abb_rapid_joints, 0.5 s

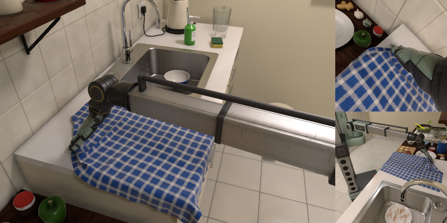R joints 54 89 223 223 6 -70 -19, 593 -699 932, -24 17 -96, 77 -56 -30, 30, tips 56 104 74, 27 143 96, 3 154 101, -18 145 97. Torso joints 669. Camera 680 -18 1564, -36 -72 -60, -89 45 0
MoveAbsJ [53.9,88.7,223.0,223.3,6.3,-69.8,-19.3], vmax, fine, tool0;
g_MoveTo 30.1;
Set_thumb [56.0,103.5,74.2];
Set_index [26.9,143.1,96.4];
Set_middle [3.1,154.2,101.5];
Set_ring [-17.8,145.0,97.3];
Set_torso [668.9];

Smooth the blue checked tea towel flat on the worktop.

MoveAbsJ [53.0,88.5,224.0,224.3,5.4,-70.4,-17.2], vmax, fine, tool0;
g_MoveTo 27.7;
Set_thumb [56.0,103.5,74.3];
Set_middle [6.1,149.1,106.4];
Set_ring [-18.0,144.8,97.5];
